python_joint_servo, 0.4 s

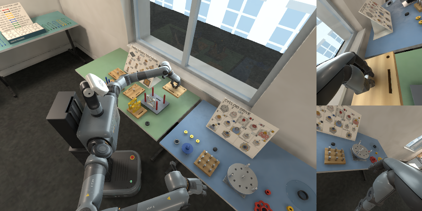R joints 69 108 -66 105 -83 54 -162, 539 -360 305, 0 0 -100, 100 0 0, 96, tips 17 -13 122, 29 106 123, 6 107 125, -18 107 121. L joints 11 63 7 92 71 -71 -12, 572 512 168, 0 0 -100, -97 25 0, 5, tips 17 -36 123, 24 -58 124, 6 -58 125, -14 -42 56. Torso joints 590. Base. Camera 337 -547 1207, 5 63 -78, 100 -5 3
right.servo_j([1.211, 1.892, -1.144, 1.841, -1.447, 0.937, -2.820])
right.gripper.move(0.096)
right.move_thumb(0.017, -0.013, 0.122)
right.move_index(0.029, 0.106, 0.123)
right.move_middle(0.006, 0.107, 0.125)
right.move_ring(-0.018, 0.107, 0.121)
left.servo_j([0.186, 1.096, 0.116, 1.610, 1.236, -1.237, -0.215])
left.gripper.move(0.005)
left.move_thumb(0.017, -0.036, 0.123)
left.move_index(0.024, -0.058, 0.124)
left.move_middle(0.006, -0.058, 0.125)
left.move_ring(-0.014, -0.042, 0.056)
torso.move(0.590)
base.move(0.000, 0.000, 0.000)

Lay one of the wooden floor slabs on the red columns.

right.servo_j([1.210, 1.896, -1.145, 1.843, -1.445, 0.935, -2.821])
left.servo_j([0.041, 1.114, 0.242, 1.771, 1.253, -1.264, -0.158])
left.gripper.move(0.000)
left.move_thumb(0.021, -0.066, 0.108)
left.move_index(0.023, -0.042, 0.117)
left.move_middle(0.006, -0.041, 0.117)
left.move_ring(-0.013, -0.042, 0.056)
